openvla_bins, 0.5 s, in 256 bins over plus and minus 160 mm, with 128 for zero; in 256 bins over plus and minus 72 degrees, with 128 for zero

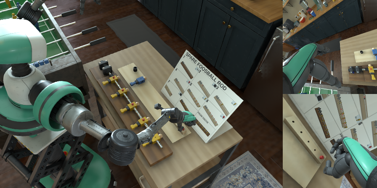R 228 172 1227, 18 76 63, 71 -54 45, 12, tips 17 28 107, 18 66 107, 7 44 74, -10 40 66, -21 39 59. L -253 -432 1172, 1 64 77, -60 62 -51, 96, tips 15 12 123, 21 -106 124, 4 -106 125, -13 -107 122, -28 -104 102. Base. Camera 1890, 0 -64 -77

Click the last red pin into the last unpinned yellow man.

128 144 147 128 128 128 33 128 128 128 128 128 128 128 128 128 128 128 128 128 128 128 128 128 128 128 128 128 255 128 128 128 128 128 128 128 128 128 128 128 128 128 128 128 128 128 128
